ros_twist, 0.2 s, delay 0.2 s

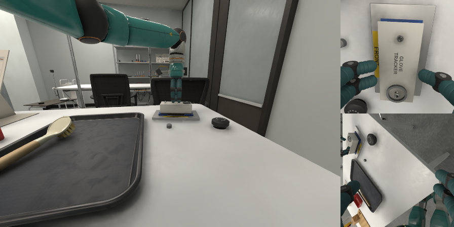R 436 -257 960, 23 60 -77, -27 -72 -64, 109, tips 0 -64 145, 12 63 146, -12 62 147. L 666 209 821, -5 -3 -100, 95 32 -6, 55, tips 0 38 136, 12 -35 134, -12 -35 134. Base. Head 22 17. Camera 178 36 923, 88 36 -29, 38 -92 0

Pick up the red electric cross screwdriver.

right_twist: {linear: {x: 0.000, y: 0.000, z: 0.000}, angular: {x: 0.00, y: 0.00, z: 0.00}}
right_gripper: {position: 0.110}
right_thumb: {thumb_x: 0.000, thumb_y: 0.000, thumb_z: 0.000}
right_index: {index_x: 0.000, index_y: 0.000, index_z: 0.000}
right_middle: {middle_x: 0.000, middle_y: 0.000, middle_z: 0.000}
left_twist: {linear: {x: -0.007, y: 0.003, z: 0.057}, angular: {x: 0.00, y: 0.00, z: 0.00}}
left_gripper: {position: 0.054}
left_thumb: {thumb_x: 0.000, thumb_y: 0.000, thumb_z: 0.000}
left_index: {index_x: 0.000, index_y: 0.000, index_z: 0.000}
left_middle: {middle_x: 0.000, middle_y: 0.000, middle_z: 0.000}
cmd_vel: {linear: {x: 0.000, y: 0.000}, angular: {z: 0.00}}
head: {pan: 0.00, tilt: 0.00}
